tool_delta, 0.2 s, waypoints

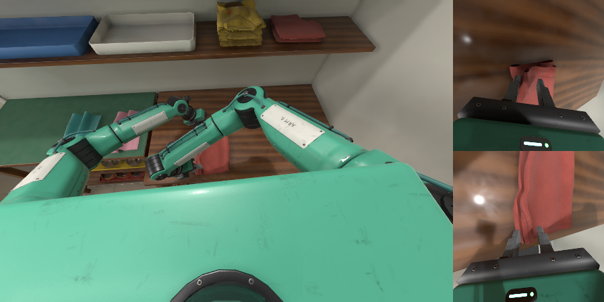R -139 667 241, 46 84 28, 84 -52 16, 34. L -101 668 483, 52 84 11, 85 -52 -6, 34. Base. Camera 1467, 0 90 45, 100 0 0

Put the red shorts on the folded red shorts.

R500500498500500500500 L500500497500501500500 B501500500
